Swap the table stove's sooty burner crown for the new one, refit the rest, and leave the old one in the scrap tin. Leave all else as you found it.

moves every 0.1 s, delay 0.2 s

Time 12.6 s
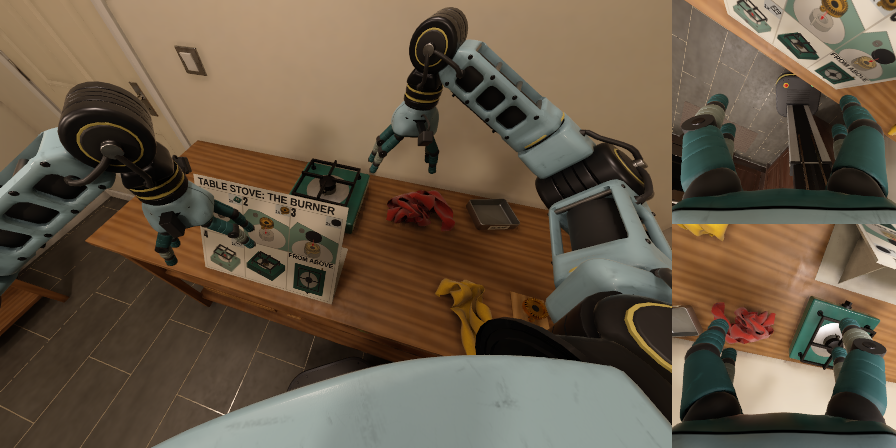C555 R539583352499600499400499503112t519434631i519566631m481566631r481434631e594559308 L443588302500600501597500526112t519566631i519434631m481434631r481566631e387564259 E485554

R532499488500507499500 B500500526
R531499487499507499500 B500500525
R531499487499507499500 B500500525
R530500486499507500500 B500500525
R530499486500506500500 B500500525
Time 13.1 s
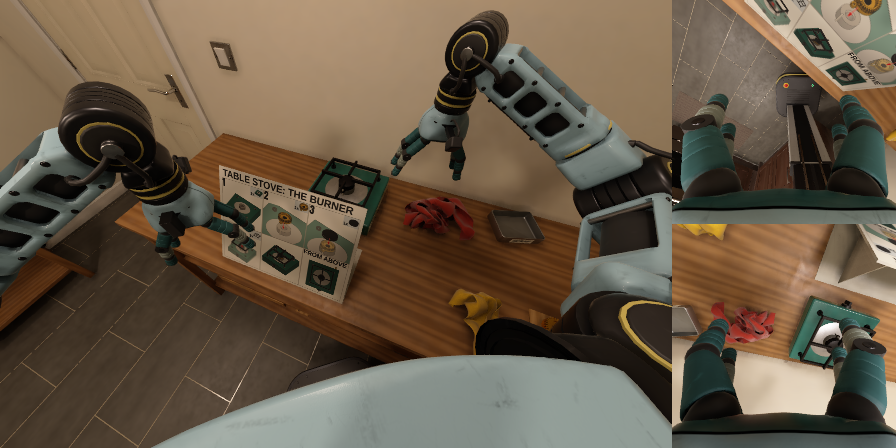C555 R550583348499600500401499512112t519434631i519566631m481566631r481434631e602558301 L443588302500600501597500526112t519566631i519434631m481434631r481566631e387564261 E485554

R529499485500506500500 B500500524
R528499485500506500500 B500500524
R527499485500507500500 B500500523
R526500485500506500500 B500500523
R525500486499506500500 B500500522
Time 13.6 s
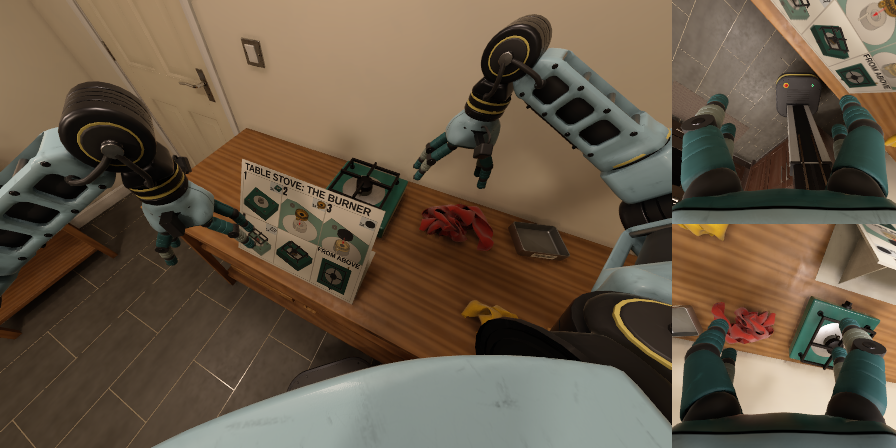C555 R563583343499600500402499521112t519434631i519566631m481566631r481434631e612554290 L443588302500600501597500526112t519566631i519434631m481434631r481566631e387564260 E485554

R524499486499506499500 B500500521
R522499486499506500500 B500500520
R521499486500505499500 B500500519
R520499486500505500500 B500500518
R519499486500505500500 B500500517
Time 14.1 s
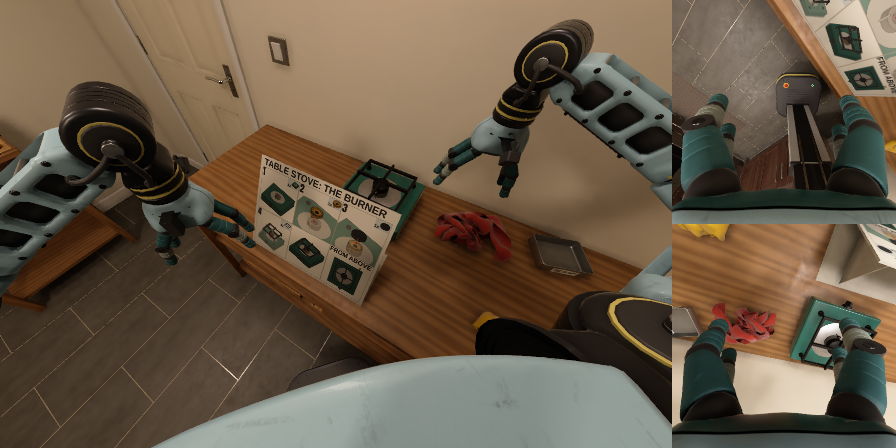C555 R572583338499600499404499530112t519434631i519566631m481566631r481434631e617550280 L443588302500600501597500526112t519566631i519434631m481434631r481566631e387564260 E485554

R517499486500505500500 B500500516
R516499487500504500500 B500500515
R514499488500503500500 B500500513
R513499489500503500500 B500500512
R511499490500503500500 B500500511
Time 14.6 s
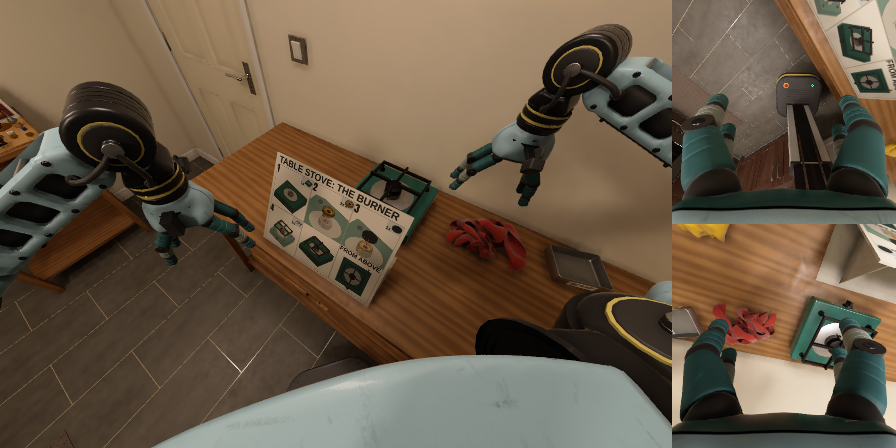C555 R579583333499600500406499535112t519434631i519566631m481566631r481434631e620547272 L443588302500600501597500526112t519566631i519434631m481434631r481566631e387564261 E485554

R510499491500503499500 B500500510
R509499492 B500500508
R507499493500502500500 B500500507
R506499494 B500500505
R504499495500502500500 B500500504
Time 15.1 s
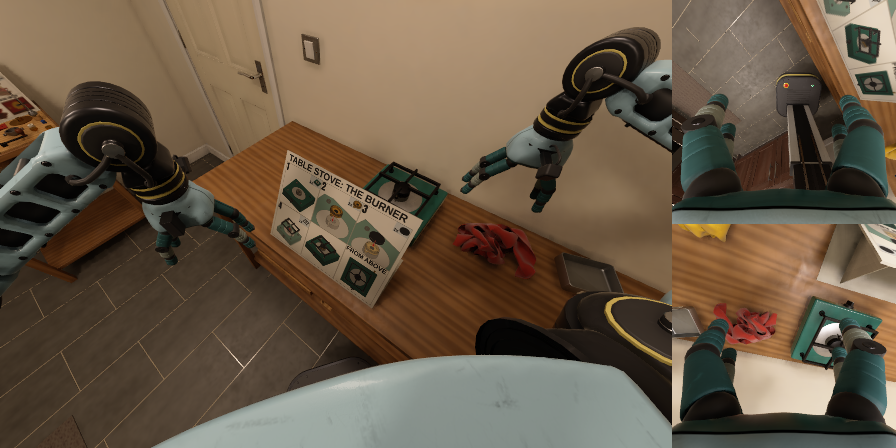C555 R584583330499600500408500538112t519434631i519566631m481566631r481434631e622544266 L443588302500600501597500526112t519566631i519434631m481434631r481566631e387564261 E485554

hold
hold
R501500498
hold
hold
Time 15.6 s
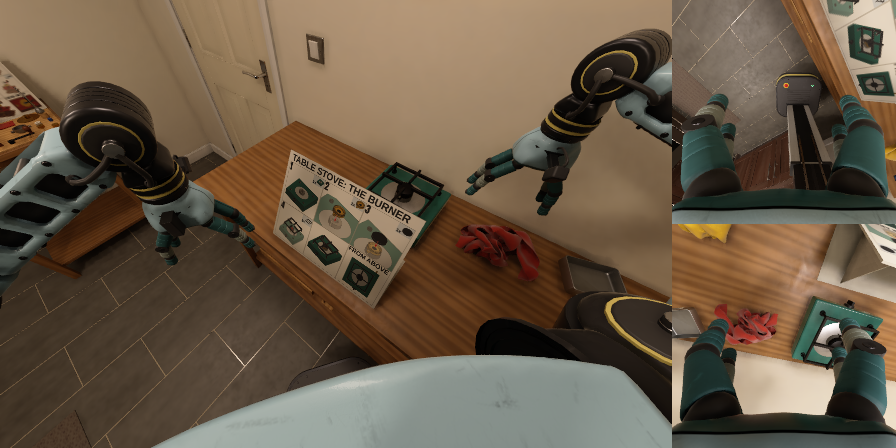C555 R585583329499600500409499540112t519434631i519566631m481566631r481434631e622543263 L443588303500600501597500526112t519566631i519434631m481434631r481566631e387564261 E485554

hold
hold
E498500
E481498
E452495
E418491
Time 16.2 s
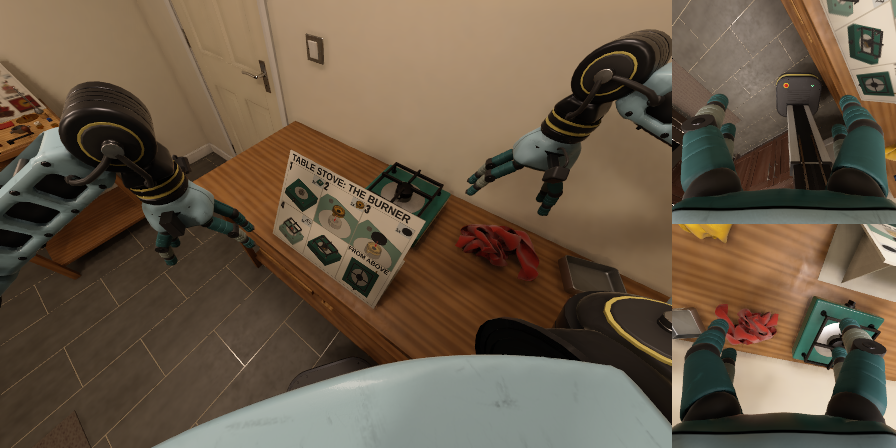C555 R585583329499600500408500540112t519434631i519566631m481566631r481434631e622543264 L443588302500600501597500526112t519566631i519434631m481434631r481566631e387564260 E485554

E393488
E385487
E398489
E429492
hold
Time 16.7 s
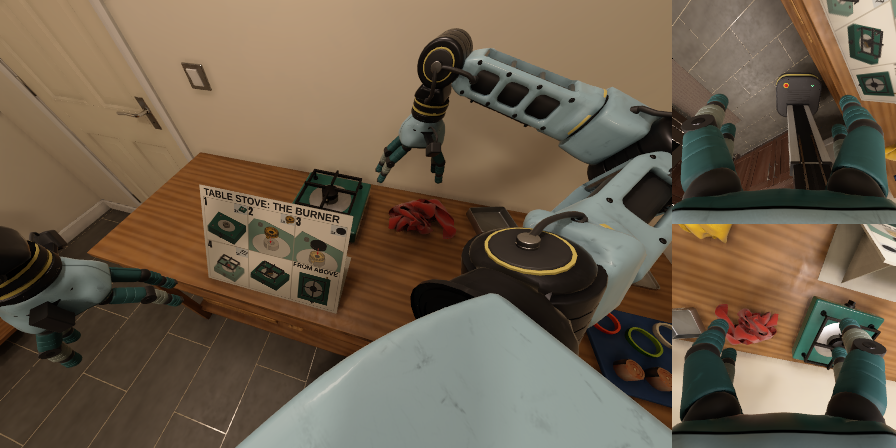C551 R527584358500600500400500491112t519434631i519566631m481566631r481434631e591544319 L416589265500600501572500570112t519566631i519434631m481434631r481566631e387565201 E456551

hold
hold
hold
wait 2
R498501500500498500500t500502500i500498500m500498500r500502500
R495503501500495500500t500512500i500488500m500488500r500512500
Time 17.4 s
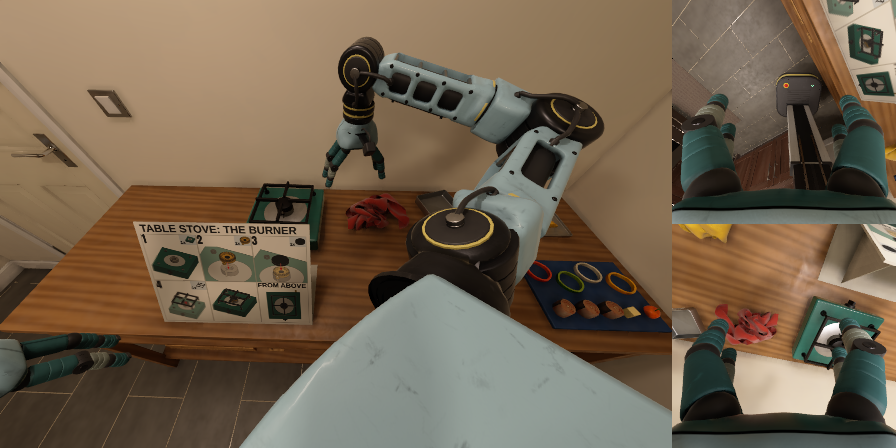C551 R510585360500600499403500477112t519434631i519566631m481566631r481434631e578544330 L412589253500600501562500579112t519566631i519434631m481434631r481566631e392565186 E448550

R491506504500491500500
R486508507500487500500t500511500i500489500m500489500r500511500
R481511511500483500500t500511499i500490499m500490499r500510499
R478513513501481500500t500511500i500489500m500489500r500511500
R476515514501479500500t500511500i500489500m500489500r500511500
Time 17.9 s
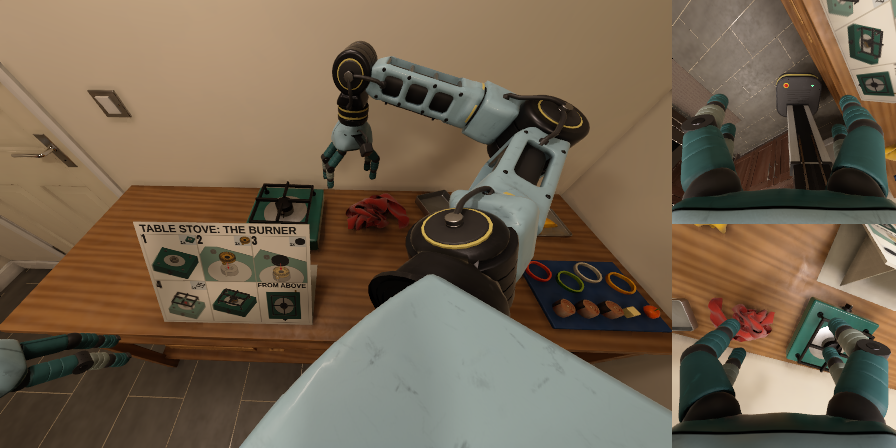C551 R507587362500600499405499468089t519448631i519553632m481553632r481447632e576546332 L412589253500600501562500579112t519566631i519434631m481434631r481566631e392565187 E448550

R475516515501478500500t500512500i500488500m500488500r500512500
R475516514501478500500t500510500i500489500m500489500r500511500
R475516513500477501500t500505500i500496500m500496500r500504500
R475516513501477501500t500503500i500495500m500495500r500505500
R475516514501477501500t500504499i500495499m500495499r500505499
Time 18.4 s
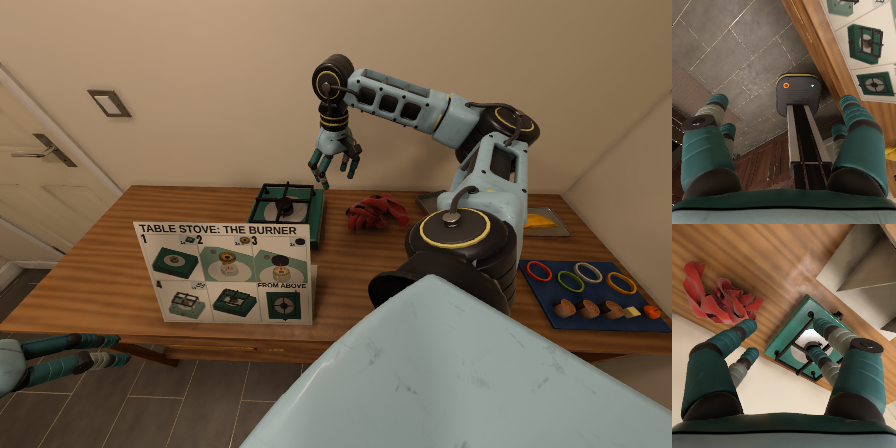C551 R497593369500600499420500440055t519466631i519536631m481536631r481463631e565553340 L412589253500600501562500579112t519566631i519434631m481434631r481566631e392565186 E448550

R475515515501478500500t500510498i500484497m500484497r500516497
R475515516501478500500t500499500i500499500m500499500r500501500
R475516516501478500500t500497501
R475516516501477500500t500495501i500506501m500506501r500494501
R475516515501477500500
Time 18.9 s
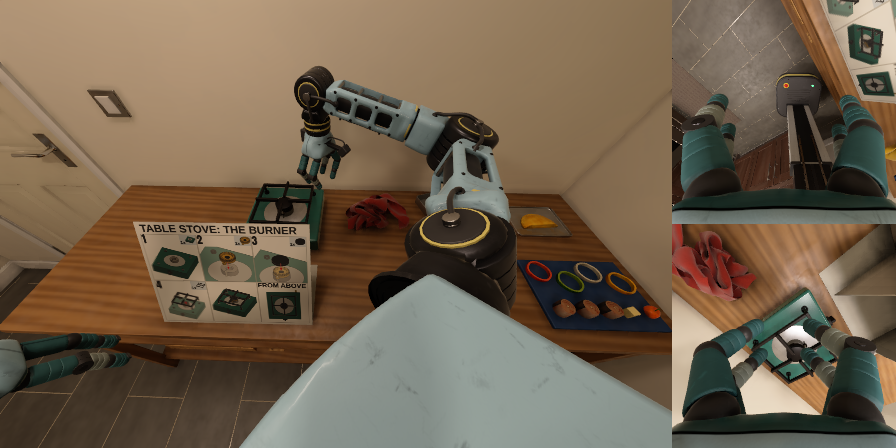C551 R488599375500600499439499421042t519470630i519529630m481529630r481471630e557558343 L412589253500600501562500579112t519566631i519434631m481434631r481566631e392565186 E448550

R475516514501477501500
R475516514501478501500
R474517514501478501500
R473521515501479500500
R473525515501481500500
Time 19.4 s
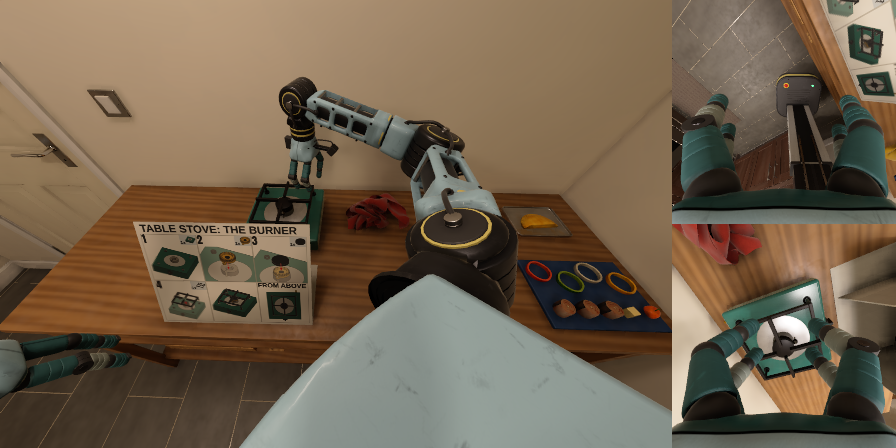C551 R478606381500600498466499406050t519467631i519533631m481533631r481467631e546563346 L412589253500600501562500579112t519566631i519434631m481434631r481566631e392565186 E448550

R474528514501483500500
R477527513502486501500
R482523510502489501500
R487518507501492501500
R492511504
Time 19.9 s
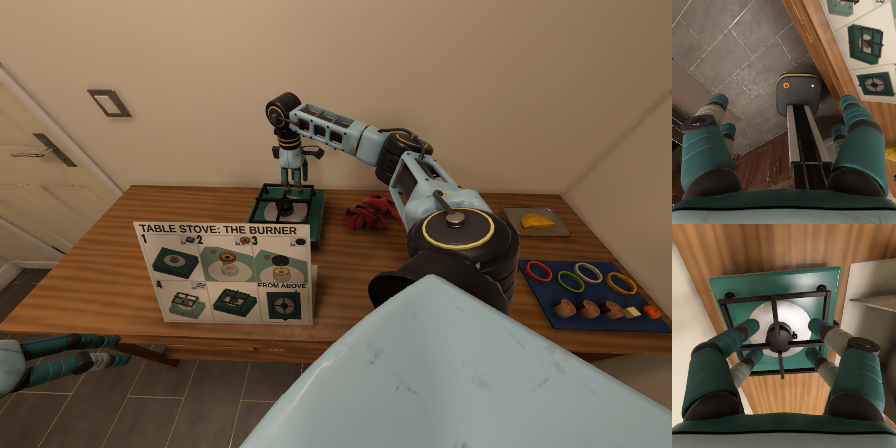C551 R468616387501600498490498401050t519467631i519533631m481533631r481467631e533567347 L412589253500600501562500579112t519566631i519434631m481434631r481566631e392565186 E448550

hold
R499501500501499500500
hold
hold
hold
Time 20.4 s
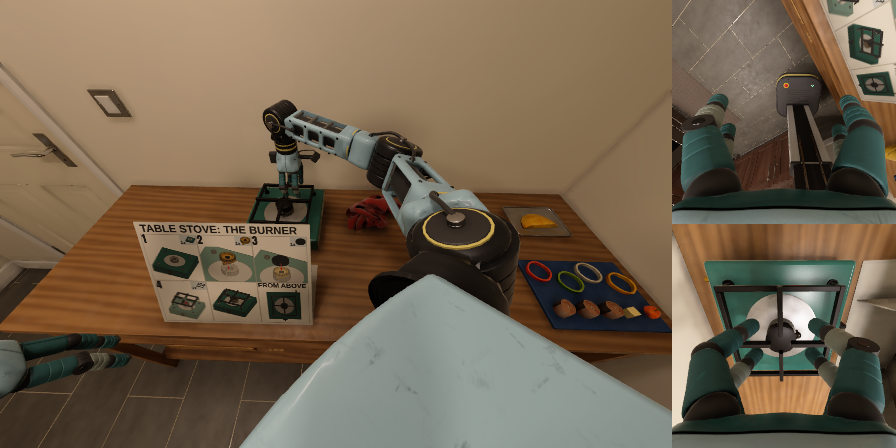C551 R465620389500600499495499400050t519467631i519533631m481533631r481467631e529568346 L412589253500600501562500579112t519566631i519434631m481434631r481566631e392565186 E448550

hold
hold
R501498497
hold
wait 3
R501501499t500505500i500495500m500495500r500505500
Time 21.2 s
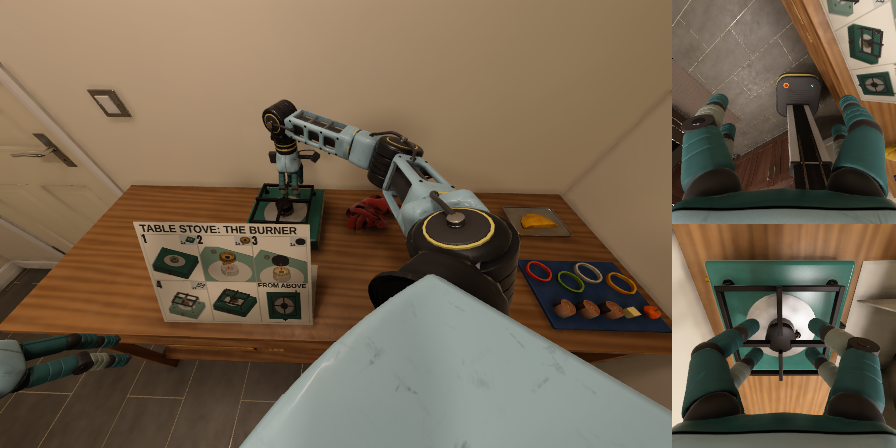C551 R465619389500600499495499400050t519467631i519533631m481533631r481467631e529568346 L412589253500600501562500579112t519566631i519434631m481434631r481566631e392565186 E448550

R501504499
R501508499t500505500i500495500m500495500r500505500
R502511500t500505500i500495500m500495500r500505500
R502514500500501500500t500505500i500495500m500495500r500505500
R503516500t500503499i500495499m500495499r500505499
R503517500t500513496i500480494m500480494r500520494
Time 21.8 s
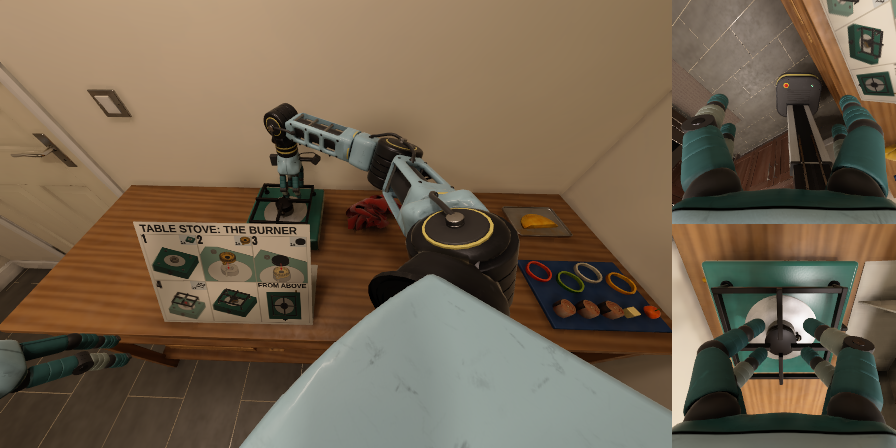C551 R466622389501600499495499400037t519474631i519527631m481527631r481473631e529569346 L412589253500600501562500579112t519566631i519434631m481434631r481566631e392565186 E448550

R503518501t500504499i500493499m500493499r500507499
R503519501t500511497i500485495m500485495r500515495
R502519500t500494503i500509503m500509503r500491503
R501517499t500493502
R501515499
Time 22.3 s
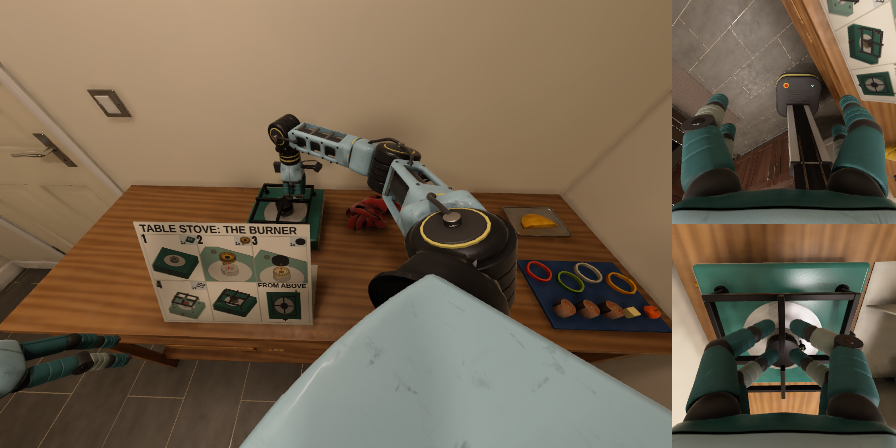C551 R467630390501600499494499400012t519485629i519512628m481512628r481488628e529572346 L412589253500600501562500579112t519566631i519434631m481434631r481566631e392565186 E448550

R501512499i500505501m500505501r500495501
R500508499
R500505499
hold
hold
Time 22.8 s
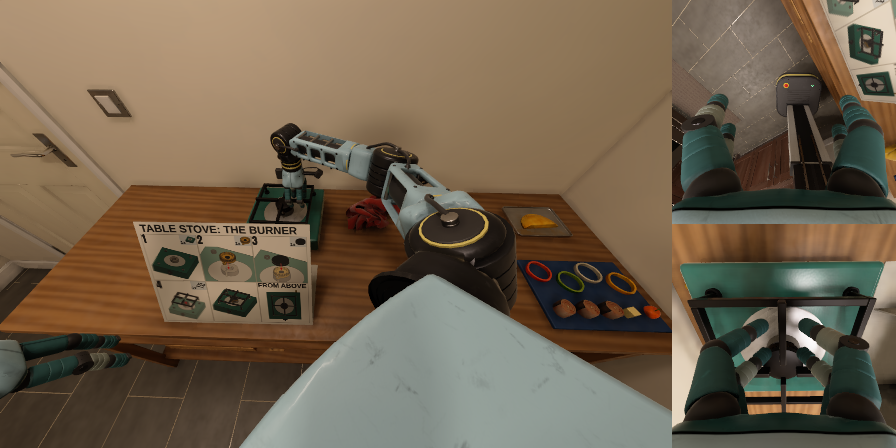C551 R467635390501600499494499400030t519477631i519523631m481523631r481477631e528573345 L412589253500600501562500579112t519566631i519434631m481434631r481566631e392565186 E448550

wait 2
Rt500505500i500495500m500495500r500505500
hold
Rt500505500i500495500m500495500r500505500
Rt500505500i500495500m500495500r500505500
Rt500505500i500495500m500495500r500505500
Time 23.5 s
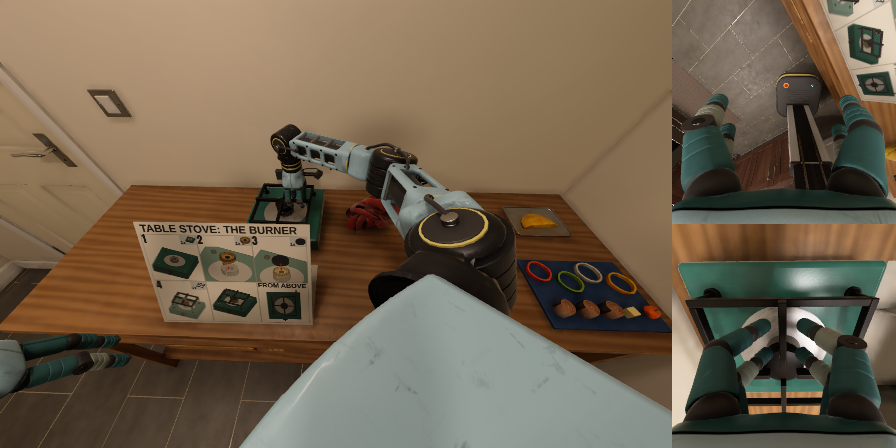C551 R466635390501600499494499400024t519480631i519520631m481520631r481480631e528573345 L412589253500600501562500579112t519566631i519434631m481434631r481566631e392565186 E448550

Rt500505500i500495500m500495500r500505500
Rt500505500i500495500m500495500r500505500
Rt500505500i500495500m500495500r500505500
Rt500502500i500495500m500495500r500505500
Rt500499500i500495500m500495500r500501500
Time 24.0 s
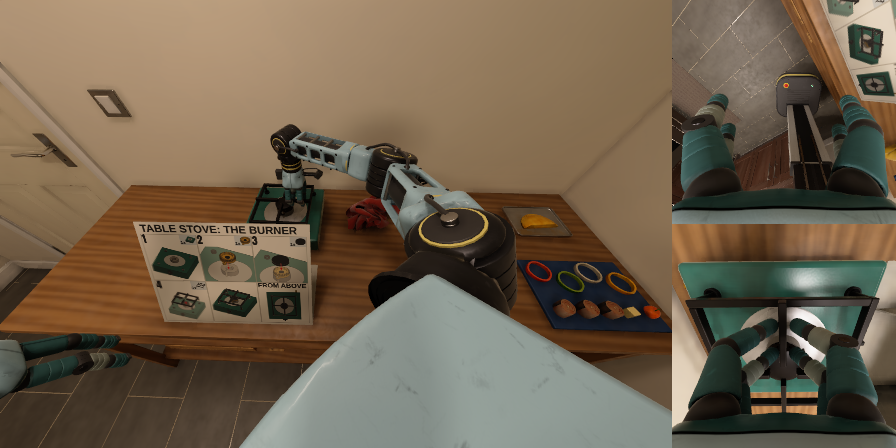C551 R467635390501600499494499400008t519488631i519512631m481512631r481487631e528573345 L412589253500600501562500579112t519566631i519434631m481434631r481566631e392565186 E448550

Rt500506498i500492497m500492497r500509497
Rt500519490i500475485m500475485r500527484
Rt500529481i500462469m500462469r500541468
Rt500531478i500459463m500459463r500543462
Rt500530480i500459464m500459464r500542463
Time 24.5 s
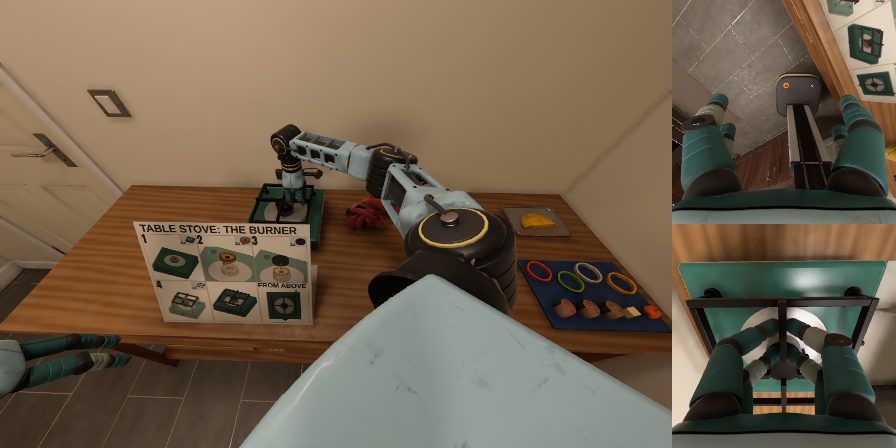C551 R467636390501600499494499400002t519490630i519508631m481508631r481490631e528573345 L412589253500600501562500579112t519566631i519434631m481434631r481566631e392565186 E448550

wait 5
R501497498
hold
hold
hold
R501495497
R501493497
R501489498
R501486498
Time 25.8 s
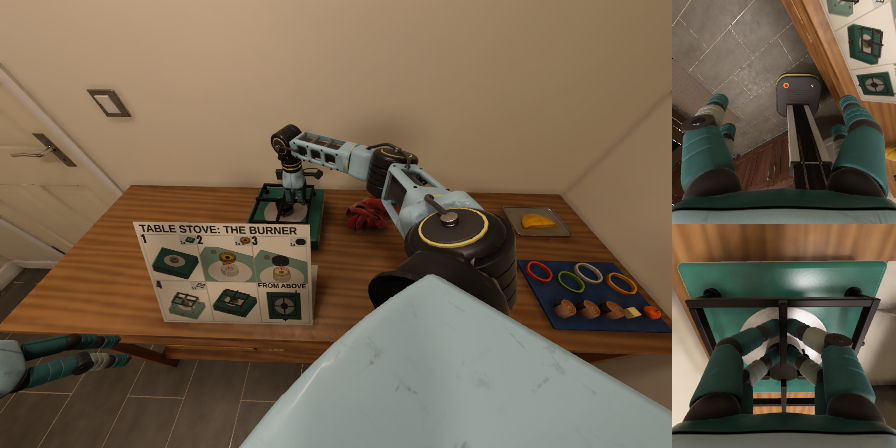C551 R467635390501600499495499400001t519491630i519508630m481508630r481491631e529573345 L412589253500600501562500579112t519566631i519434631m481434631r481566631e393565186 E448550

R501481497
R502478497
R501476497
R500477497
R499475497
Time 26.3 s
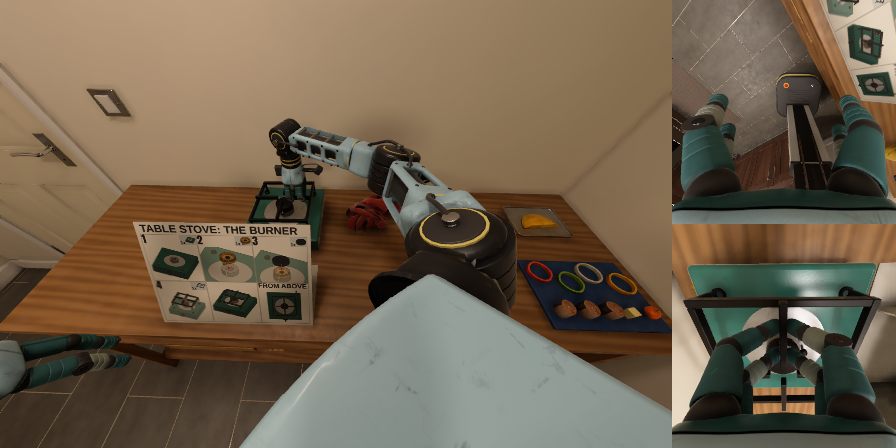C551 R467630390502600499494499400001t519491630i519508630m481508630r481491631e529571345 L412589253500600501562500579112t519566631i519434631m481434631r481566631e392565186 E448550

R499474498
R500475498
R501479498
R501483498
R501487498
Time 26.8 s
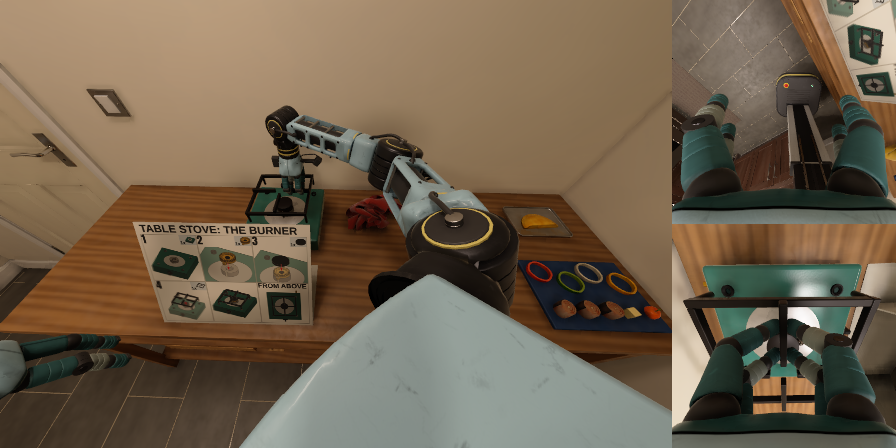C551 R467623389502600499494499400001t519491630i519508630m481508630r481491631e530569346 L412589253500600500562500579112t519566631i519434631m481434631r481566631e393565186 E448550

R500491498
Rt500529481r500542463
hold
hold
R505496497501500502500
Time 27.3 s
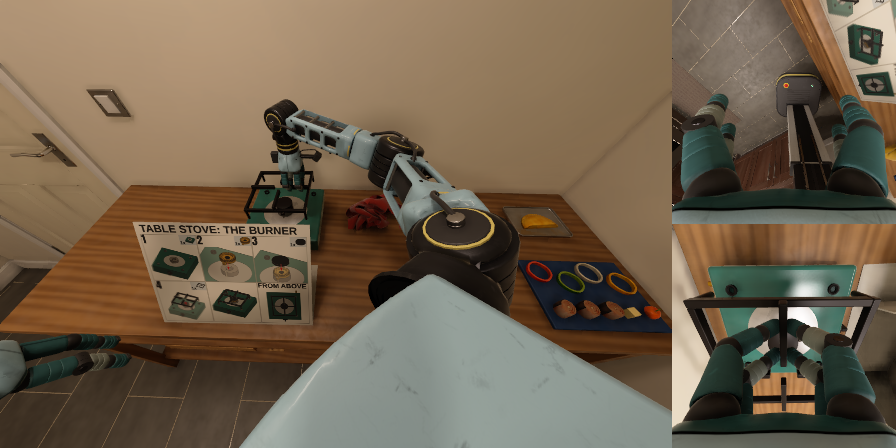C551 R467620389502600499494499400001t519491630i519508630m481508630r481491631e530568346 L412589253500600500562500579112t519566631i519434631m481434631r481566631e393565186 E448550

R511496497
R520496496
R529496495500500502500
R537496494
R543496493
R547496492
